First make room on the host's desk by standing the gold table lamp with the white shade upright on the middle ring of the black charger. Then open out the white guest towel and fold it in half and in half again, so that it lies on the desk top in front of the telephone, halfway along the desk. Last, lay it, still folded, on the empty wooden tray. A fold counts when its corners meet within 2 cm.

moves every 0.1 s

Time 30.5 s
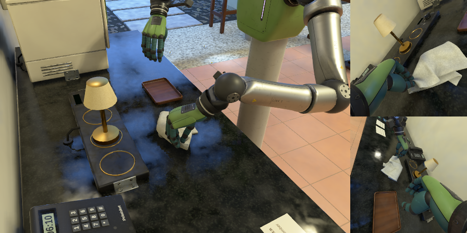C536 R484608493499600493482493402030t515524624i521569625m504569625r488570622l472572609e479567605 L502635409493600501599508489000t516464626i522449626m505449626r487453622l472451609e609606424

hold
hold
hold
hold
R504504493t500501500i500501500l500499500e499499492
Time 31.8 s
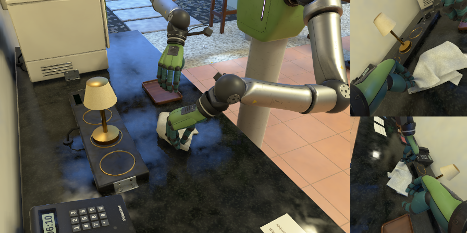C536 R500625465499600494476494403029t515525624i521568625m504569625r488570622l472571609e484577574 L502636409493600501599507489000t516464626i522449626m505449626r487453622l472451609e609606424

R521523461499503501500e519516460
R518523468e518514467
R513522477
R507521487499501500500
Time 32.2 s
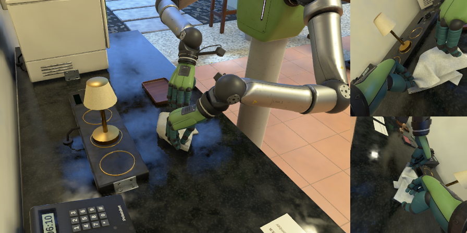C536 R507634451498600494474494404029t515525624i521568625m504569625r488570622l472571609e491583559 L502636409493600501599507489000t516464626i522449626m505449626r487453622l472451609e609606424

R503520495
R500518499
R500517500
R500510500
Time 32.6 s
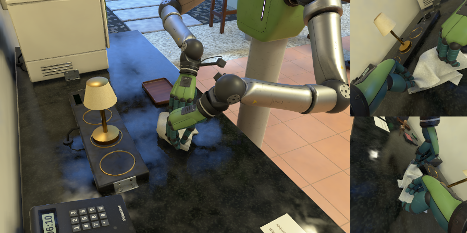C536 R508642449498600493473493404029t515525624i521568625m504569625r488570622l472571609e494588558 L502636409493600501599508489000t516464626i522449626m505449626r487453622l472451609e609606424

hold
hold
hold
R500502500
R500503500
